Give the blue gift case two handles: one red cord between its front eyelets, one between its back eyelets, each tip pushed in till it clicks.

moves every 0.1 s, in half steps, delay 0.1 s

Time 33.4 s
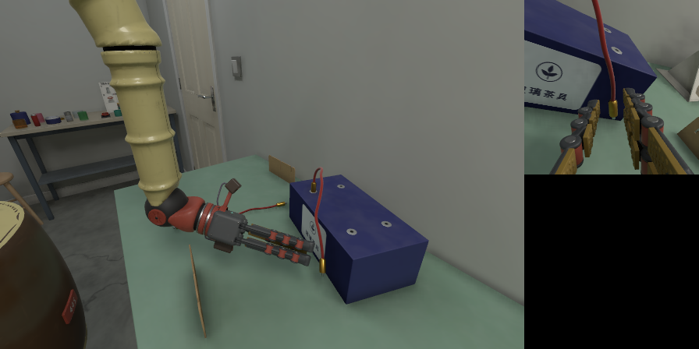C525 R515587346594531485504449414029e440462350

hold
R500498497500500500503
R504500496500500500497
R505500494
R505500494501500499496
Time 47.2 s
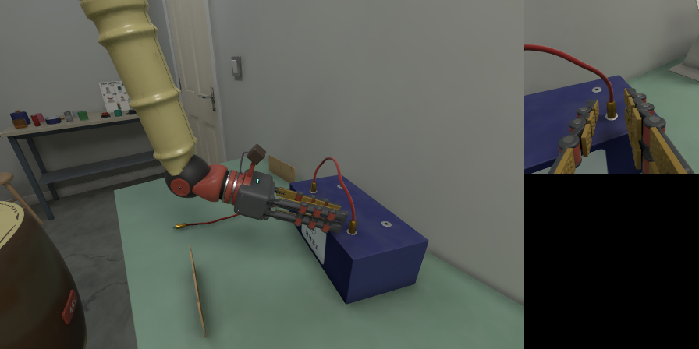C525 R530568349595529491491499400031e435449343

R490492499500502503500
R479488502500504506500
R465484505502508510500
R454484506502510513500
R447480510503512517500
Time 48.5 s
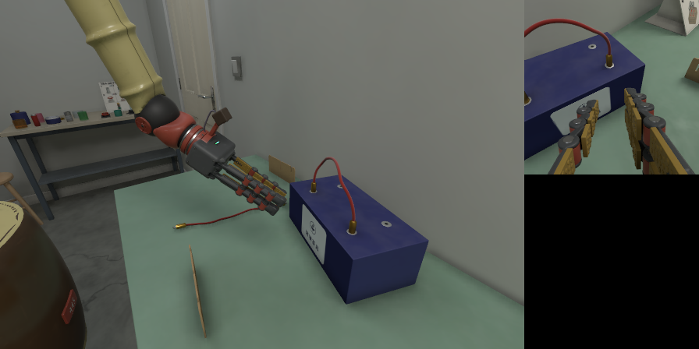C525 R501563359577560478473499404031e411426349

R435504541508500527500
R436504542507498528500
R438504546507498528503
R439506545508496527500
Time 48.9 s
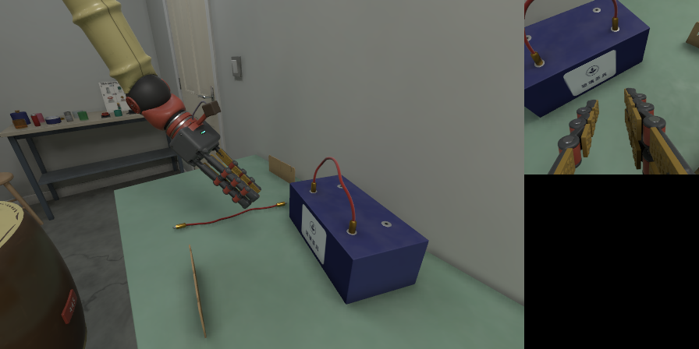C525 R488564368565574481474498404031e405420350

R439508545508494527500
R441508543509494528500
R445508542508492529496
R449510537507490528500
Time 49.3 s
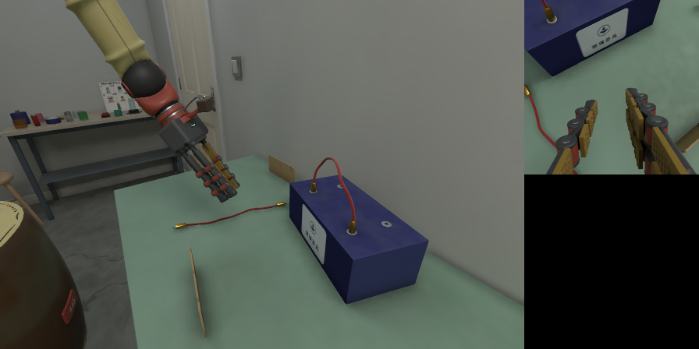C525 R477566376553584486477498403034e402417350

R450510533505490527500
R450512527507488525506
R450512524507486525500
R450514519504486525500
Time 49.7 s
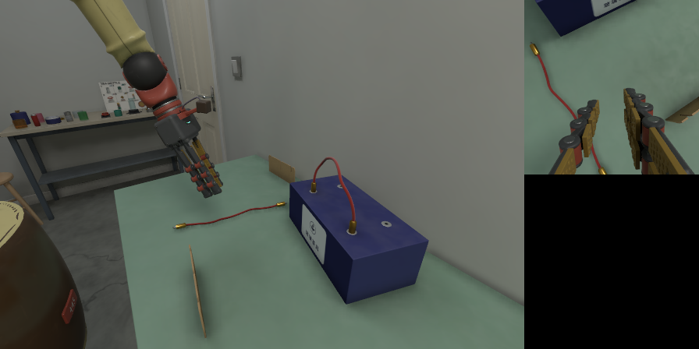C525 R467568383537592492484498401030e401414351

R453516519504484525500
R454518517502484524500
R455518516504482523500
R455520516502480521500
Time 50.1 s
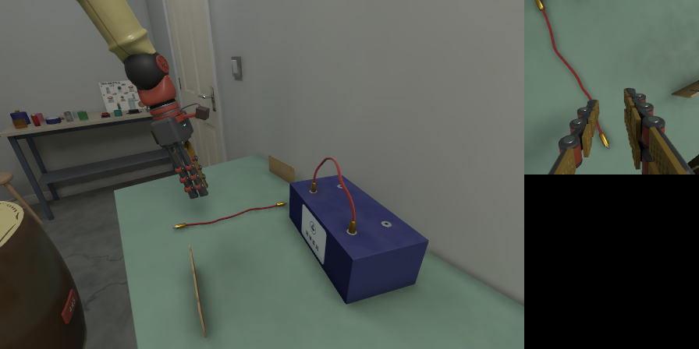C525 R458571388522597497494498400030e403414352

R458522516501480520500
R462526514501480520500
R467528515501478517500
R472530512499478516500
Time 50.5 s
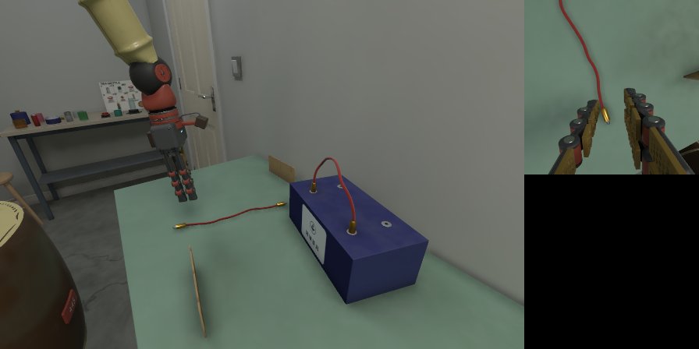C525 R449576391509600499508498400030e405416356

R473532511499478513500
R479532508500478511500
R483532506500480508500
R489532503499484507500
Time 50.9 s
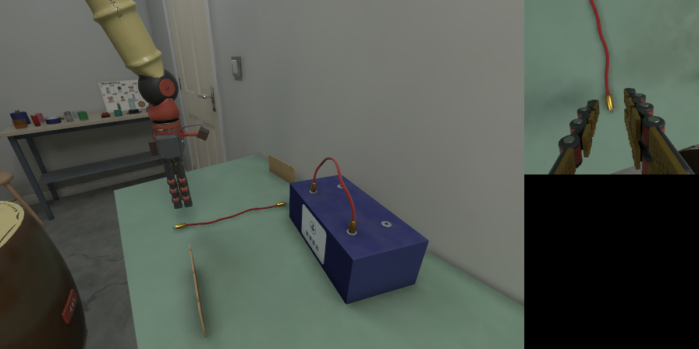C525 R444583394500600499523499403030e410420361

R490534502499488504500
R496530502500490503500
R497522500500492503500
R499510499
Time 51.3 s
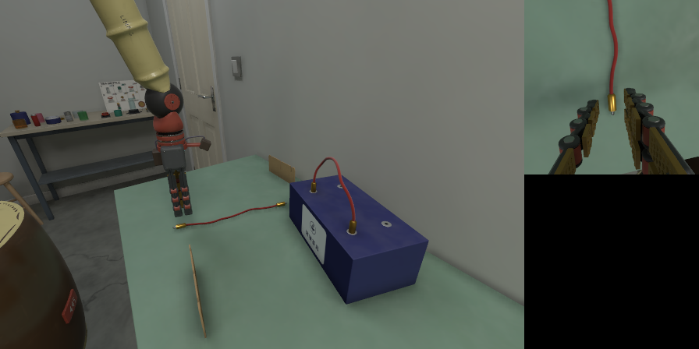C525 R442591395496600498533499406030e415426366

hold
hold
hold
hold
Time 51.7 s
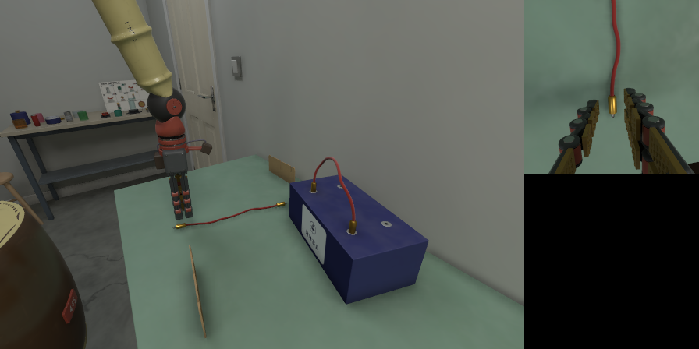C525 R442592395496600497534499406030e415427366

R499500499501500499492
R499504499
R497508497
R498508496
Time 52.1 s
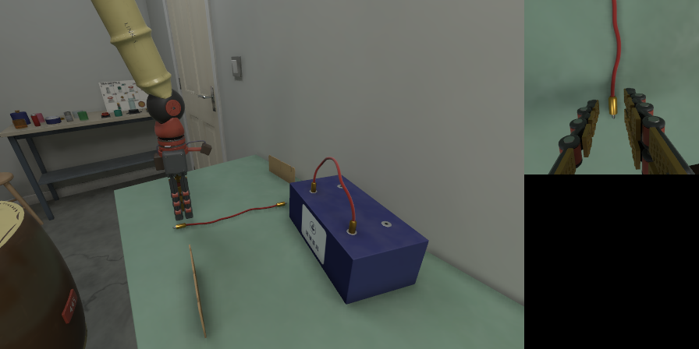C525 R442593395496600498534499406027e416427367

R498508496
R500508497
R499508499
R500508497
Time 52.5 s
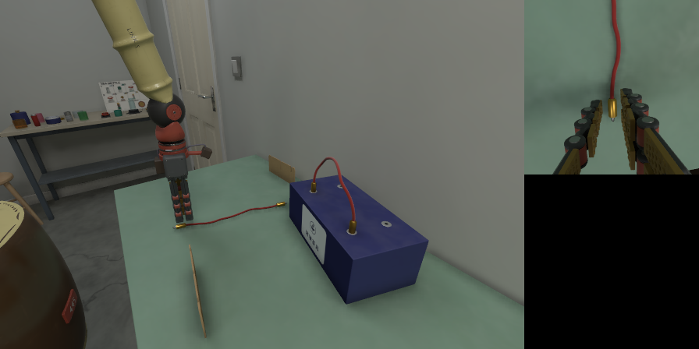C525 R442595395496600498534499406022e417429368

R500508497
R500508497
R497508497
R497508497
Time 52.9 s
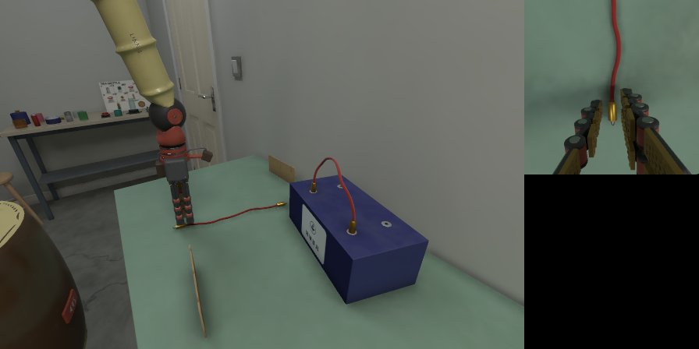C525 R442598395496600498534499406022e418431369

R499508499
R501508499
R500508497
R500508497
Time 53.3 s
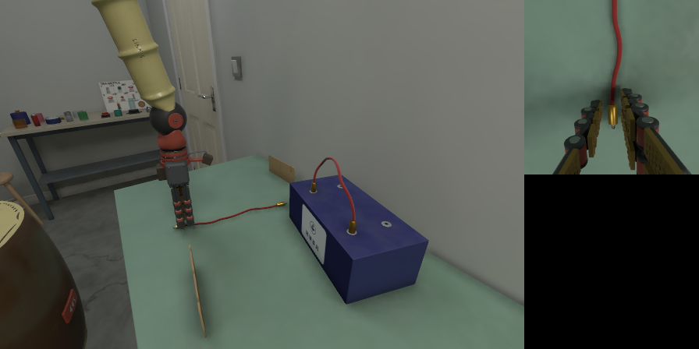C525 R442600395496600498534499406022e419432371

R499508499
R499506499
hold
R500498497
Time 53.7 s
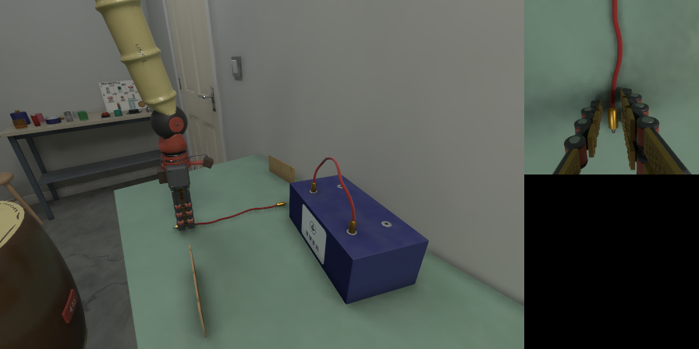C525 R442602395496600498534499406022e420434371

R498498496
R498500496
R499500499
R500500500
hold
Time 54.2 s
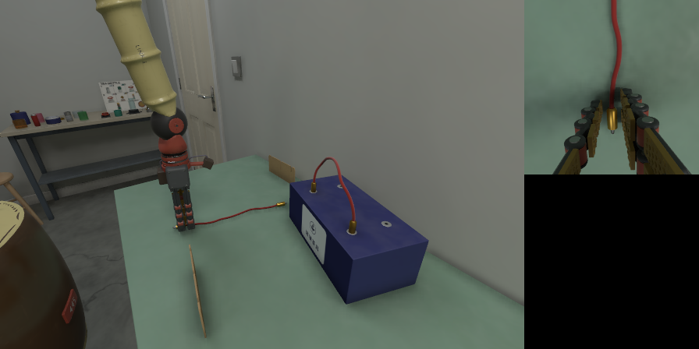C525 R442602395496600498534499406022e421434372

R500498497
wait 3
R499498499500500500484
hold
hold
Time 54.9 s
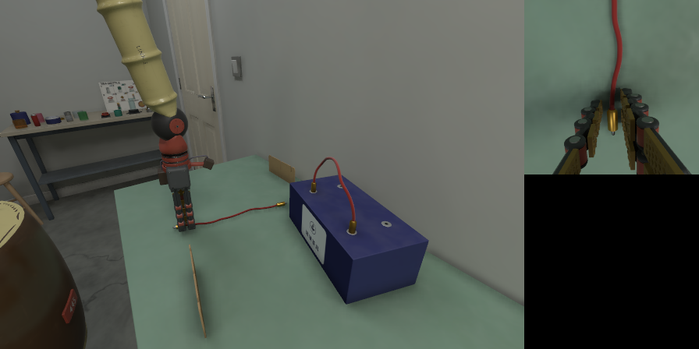C525 R443603395496600498534499406023e421434372

hold
hold
hold
hold
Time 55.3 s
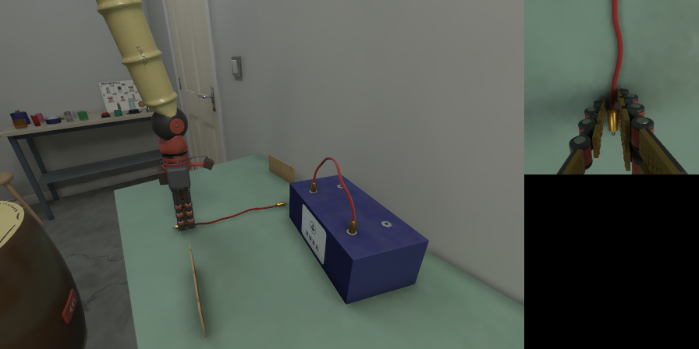C525 R442603395496600498534499406013e421435372

R498496496
hold
hold
hold
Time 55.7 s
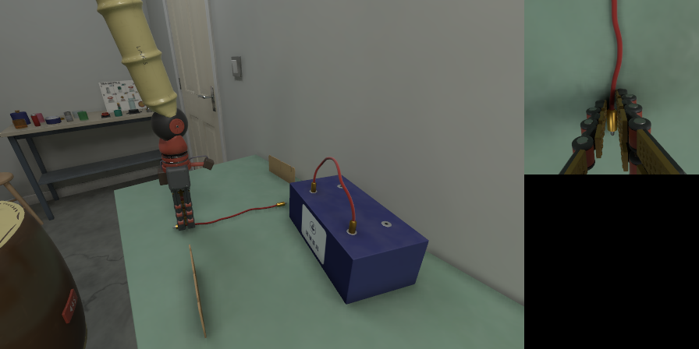C525 R442603395496600498534499406011e421434372

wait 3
R500488500501502499500
R500478500
R501464501503502497500
R501454501501504496500
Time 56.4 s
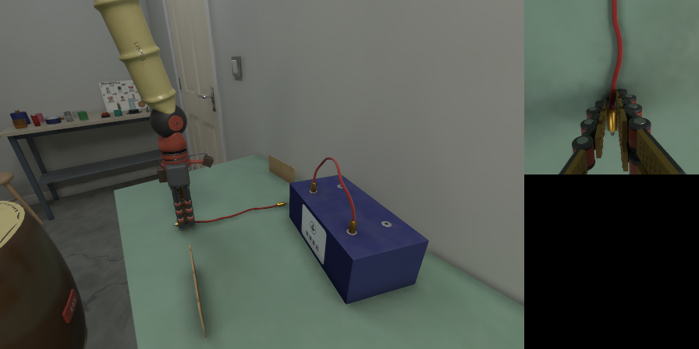C525 R443599395498600499533500406011e419432370

R506444505503506494500
R510440510504508493500
R513442512505510491500
R513444512505514491500
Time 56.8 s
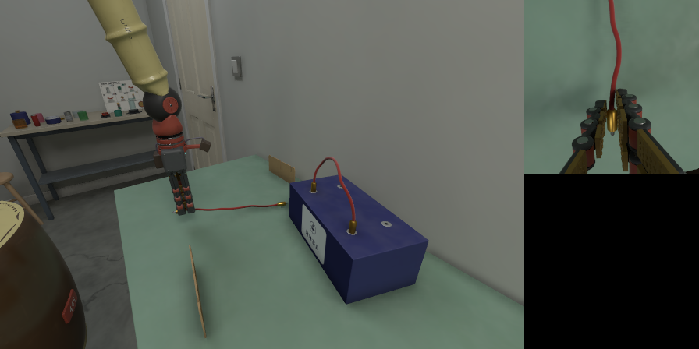C525 R444590397502600501529501404011e414426366

R510446515505514491500
R512444519505516491500
R511446521505516488500
R513448521505518488500
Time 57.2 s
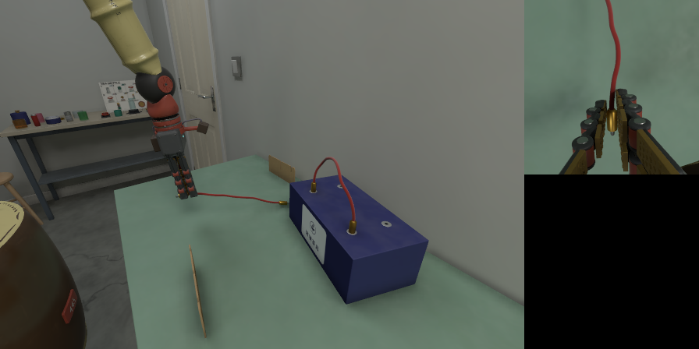C525 R447579401508600504519503402011e407419361

R515452522507520490500
R519452523508520488500
R519452521507520487500
R518450519507520487500
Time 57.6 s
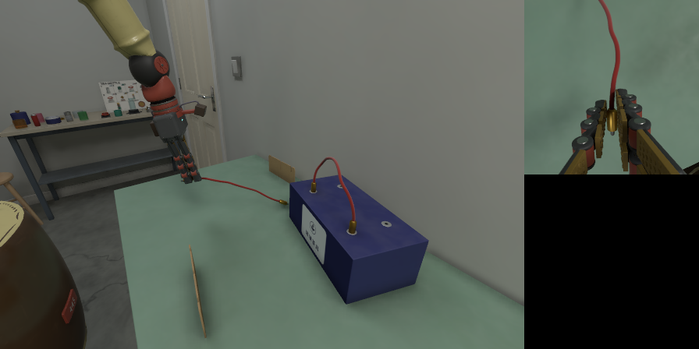C525 R450570406517598507506506400011e401415357

R516452518507522487500
R516452518507522487500
R518454516505520486500
R520452513505520486500
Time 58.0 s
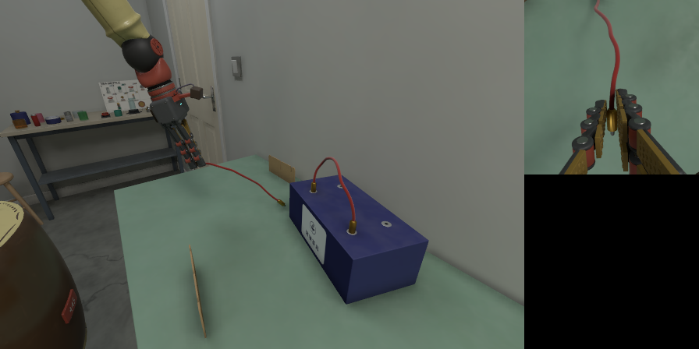C525 R454561410527596508492511401011e395412354

R520454511505520486500
R520450511505520486500
R517450508502520486500
R517448508501520484500
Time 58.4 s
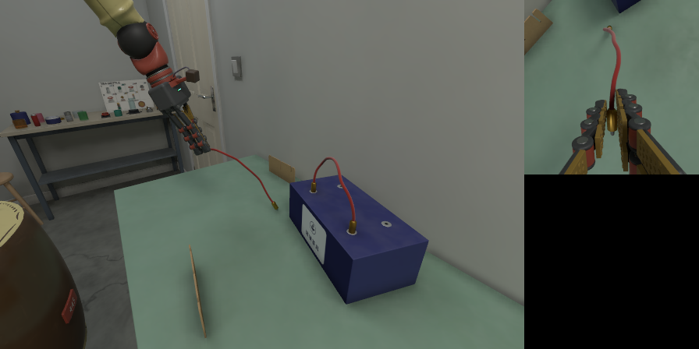C525 R458552412537593507480516403011e391410352

R517450508501518484500
R519452506501518484500
R521452506501518484500
R523450508499516483500
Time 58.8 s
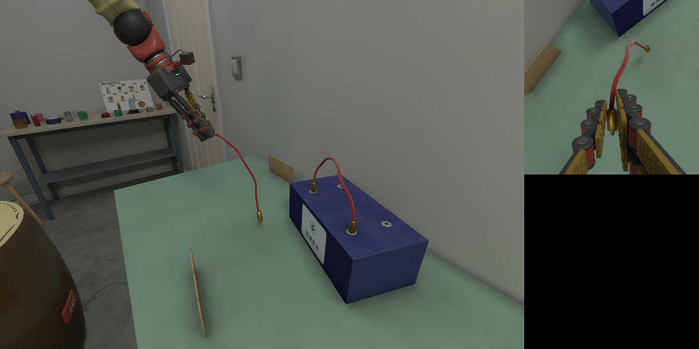C525 R462542414547588502469519407011e387408350

R520450508498516485500
R519450509498516485500
R522452509495516485500
R523454508495516485500
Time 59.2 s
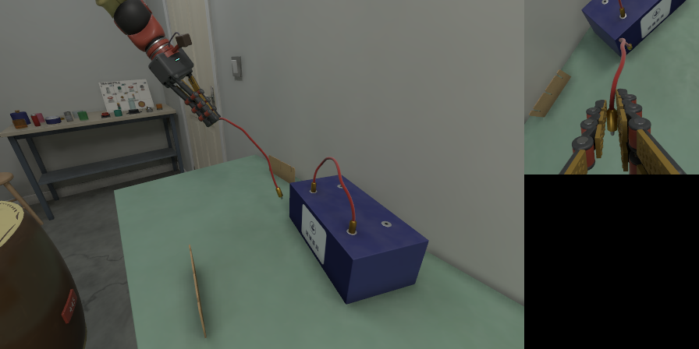C525 R467532417557582494460522411011e385408351

R523456508494516483500
R524458506494516483500
R526460508492516485500
R526460508492514485500
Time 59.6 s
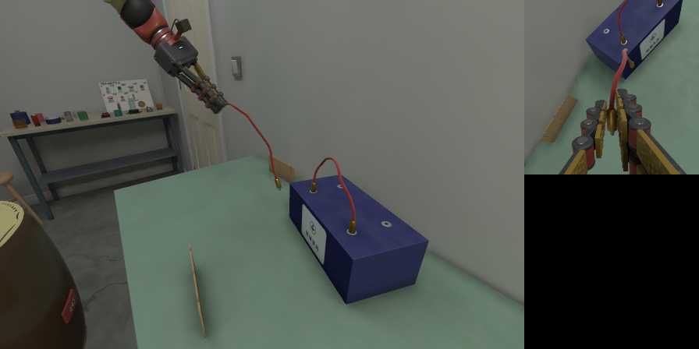C525 R471525419563576485453522414011e385409354

R529462507491514483500
R530462506491514483500
R531466507490514485500
R533468506487514485500
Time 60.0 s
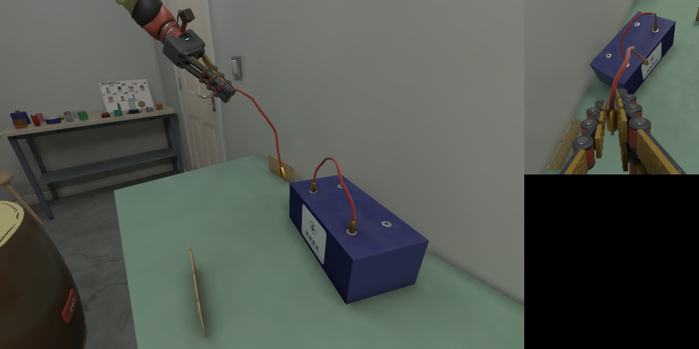C525 R478517421569567473446522419011e388413362

R537470502485514484500
R541470497485512484500
R545472490487512485500
R549470486485512486500
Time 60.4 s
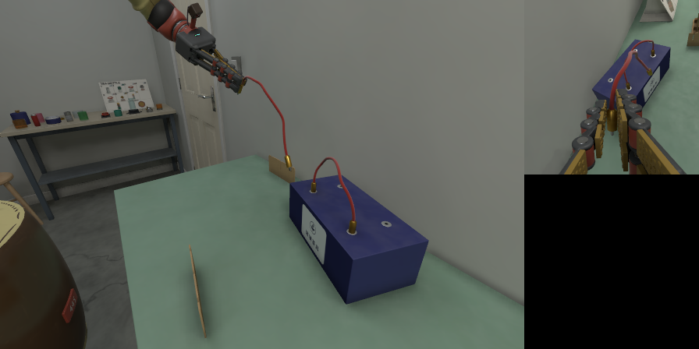C525 R485512422572558462442520421011e391417368

R553472481484512485500
R554472480484512485500
R554476477483512486500
R554476474484510488500
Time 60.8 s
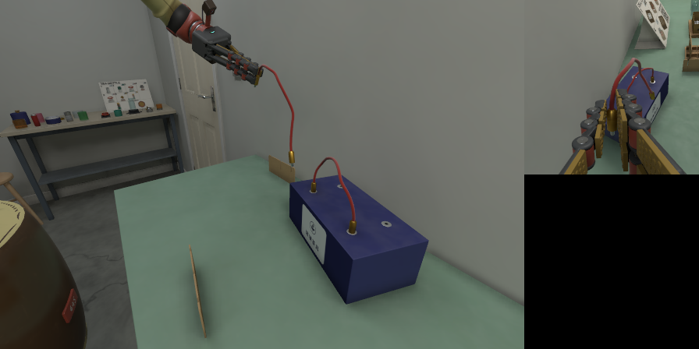C525 R496507419573547450437518425011e397422374

R557478474484510488500
R558478472484508488500
R558482472483508489500
R557486474483508489500
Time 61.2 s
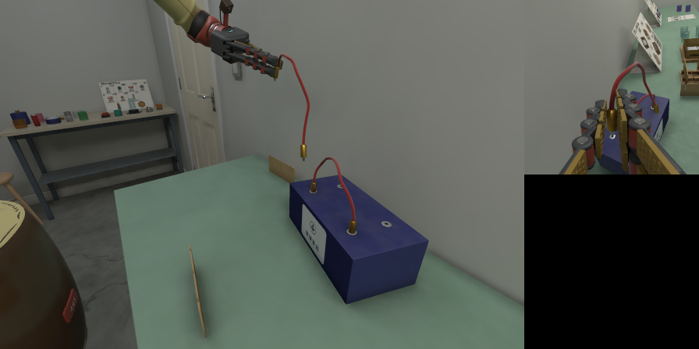C525 R508504415572535440433514427011e405428378

R556494475483506492500
R554498477483506492500
R556502475484504493500
R554504474486504492500
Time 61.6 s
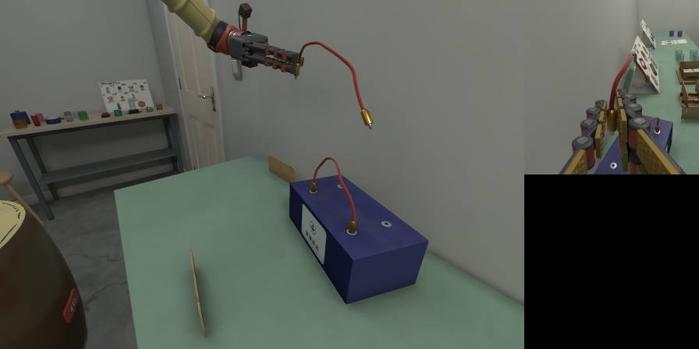C525 R520503410570524433430509430011e413436381

R556506470487504493500
R557510468486502495500
R560510465486502495500
R560512465487502496500
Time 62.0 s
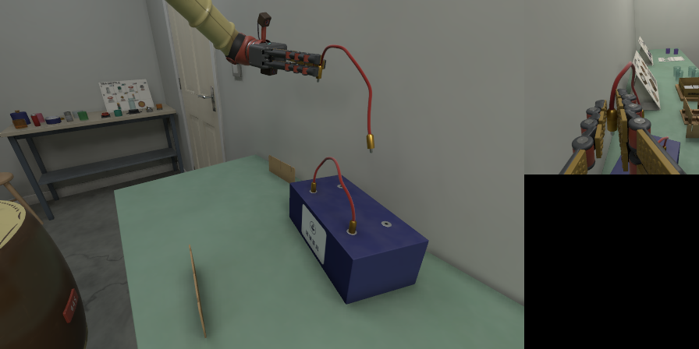C525 R534506404569514429428505431011e424446383

R554514466489502498500
R546514469489500498500
R536512473491500497500
R528510479493500499500
